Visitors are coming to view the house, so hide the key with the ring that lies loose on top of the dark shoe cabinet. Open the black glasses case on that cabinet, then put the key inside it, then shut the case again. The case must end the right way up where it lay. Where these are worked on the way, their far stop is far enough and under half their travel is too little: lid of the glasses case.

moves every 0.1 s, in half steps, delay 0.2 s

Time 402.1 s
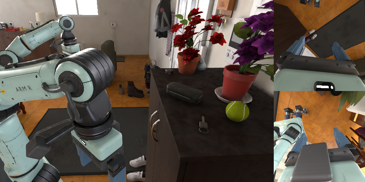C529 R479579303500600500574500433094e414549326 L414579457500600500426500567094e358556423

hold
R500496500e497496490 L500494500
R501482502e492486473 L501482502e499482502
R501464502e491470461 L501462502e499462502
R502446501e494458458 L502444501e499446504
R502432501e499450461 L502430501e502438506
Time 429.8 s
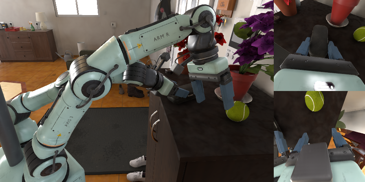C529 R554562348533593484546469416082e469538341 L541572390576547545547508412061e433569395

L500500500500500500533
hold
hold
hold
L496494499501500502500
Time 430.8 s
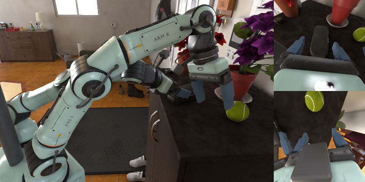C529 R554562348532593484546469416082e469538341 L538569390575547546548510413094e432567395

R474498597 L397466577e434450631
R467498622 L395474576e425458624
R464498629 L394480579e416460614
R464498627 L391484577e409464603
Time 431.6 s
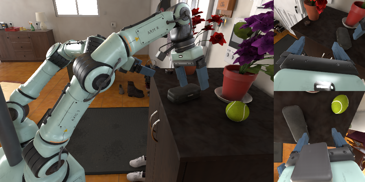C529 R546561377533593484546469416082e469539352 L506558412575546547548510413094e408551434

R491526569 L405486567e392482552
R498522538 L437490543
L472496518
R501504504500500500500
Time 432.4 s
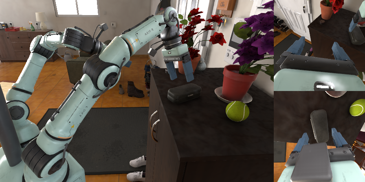C529 R543565397533593483546469416082e471545366 L484555427575547547548510413094e385546447

R521538488
R527556484
R525558486
R518550491
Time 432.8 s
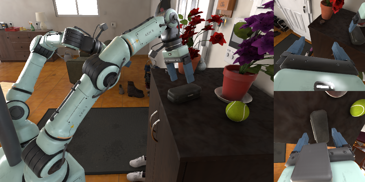C529 R544567396533593483546469417082e471544364 L484555428575547547548510413094e385546447

R513538494
R507524496
hold
hold
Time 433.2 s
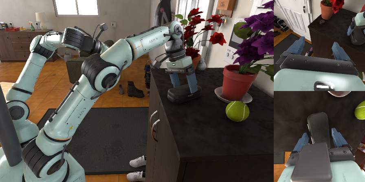C529 R547576394532593483546469417082e471543361 L484555428575547547548510413094e385546447

R500500500
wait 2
R500500500500500500460
R500500500500500500460
R500500500500500500460
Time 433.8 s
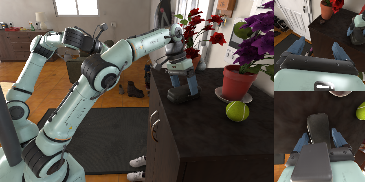C529 R548577394533593483546469416082e471543360 L484555428575547547548510413094e385546447

R500504500500500500490
R502504499500500500490
R502500499498500501490
R500498500498496501500
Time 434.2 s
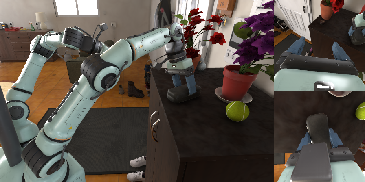C529 R548577394533593484545470416065e471543360 L484555428575547547548510413094e385546447

R500498500498486499500
R501498502499470498500
R499500502498450501500
R497502503500438500500
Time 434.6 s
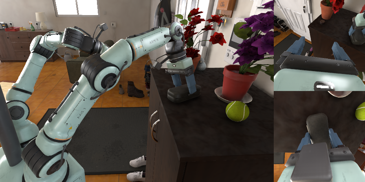C529 R548576394533593485547470417064e471543360 L484555428575547547548510413094e385546447

R497502503498430501500
R495502504500428500500
R495502506500426500500
R495502504500426500500
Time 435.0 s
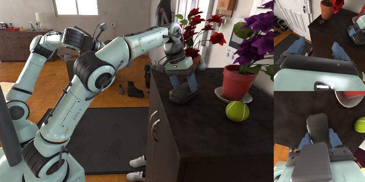C529 R547576395536593495570469436064e469539353 L484555428575547547548510413094e385546447

R495502504500426500500
R497502503499426498500
R496502501499426498500
R496504501499426498500
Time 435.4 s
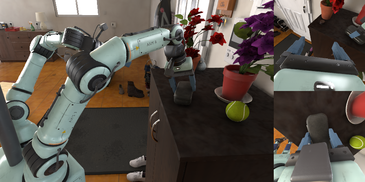C529 R546576395535593511591470471064e467537346 L484555428575547547548510413094e385546447

R496504501500426500500
R496504501500428500500
R498504501500428500500
R498504501500428500500
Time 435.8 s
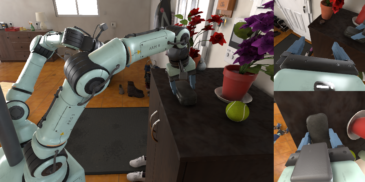C529 R545576396528593524594469511064e467537343 L484555428575547547548510413094e385546447

R498504501500426500500
R498504501500430500500
R498506499500442500500
R498508499500456500500
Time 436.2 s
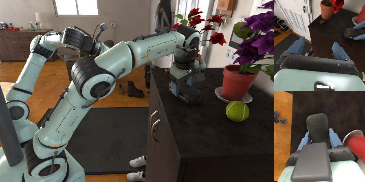C529 R545576396515593533582469548064e471540343 L484555428575547547548510413094e385546447

R500510500
hold
hold
hold
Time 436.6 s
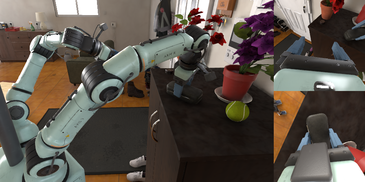C529 R544576396505593536565469569064e476543345 L484555428575547547548510413094e385546447

R502500499500500500500
hold
hold
hold
R500500500
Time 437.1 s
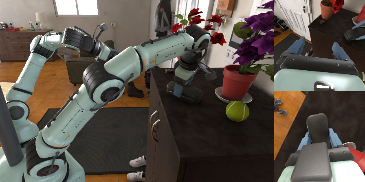C529 R544575396505593536565470570064e476544345 L484555428575547547548510413094e385546447

hold
hold
R500500500500500500490
R500500500500500500519
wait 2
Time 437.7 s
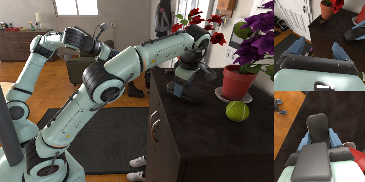C529 R544575395505593536565470570063e476543345 L484555428575547547548510413094e385546447

R500500500
R500498500
R500486494
R500468485501498498500
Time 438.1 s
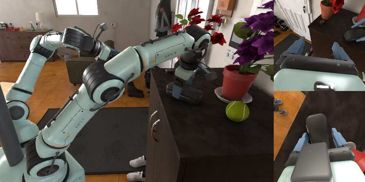C529 R544575395505593536565470570082e476543345 L484555428575547547548510413094e385546447

R496446478
R488432474
R460434470500500500500
R429444464
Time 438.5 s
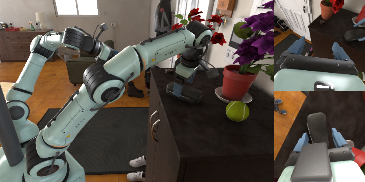C529 R544571394505593536564469570082e476544345 L484555428575547547548510413094e385546447

R399458454
R386470450
R412484461
R450494479
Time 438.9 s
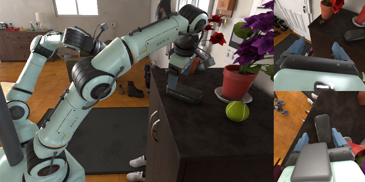C529 R535561388505593537564469570082e469538340 L484555428575547547548510413094e385546447

R486500494
hold
hold
hold
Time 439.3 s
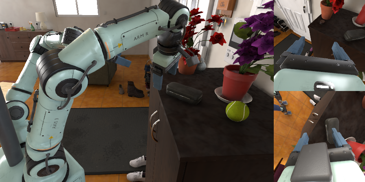C529 R523559383506593537564468570082e457532331 L484555428575547547548510413094e385546447

hold
hold
hold
hold
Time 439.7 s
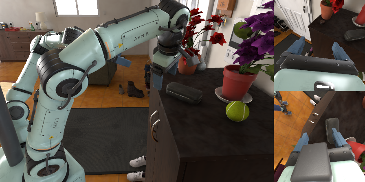C529 R523559383505593537564469570082e457532331 L484555428575547547548510413094e385546447

hold
hold
hold
hold
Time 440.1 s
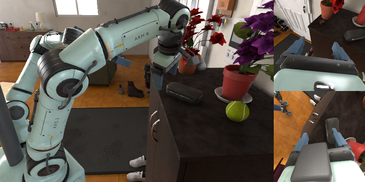C529 R523559383505593536564469570082e458532331 L484555428575547547548510413094e385546447

hold
hold
hold
hold
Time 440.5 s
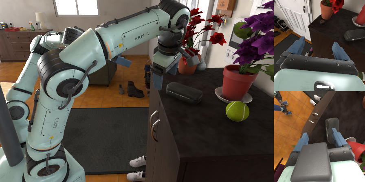C529 R523559383505593536564469570082e458532332 L484555428575547547548510413094e385546447

done
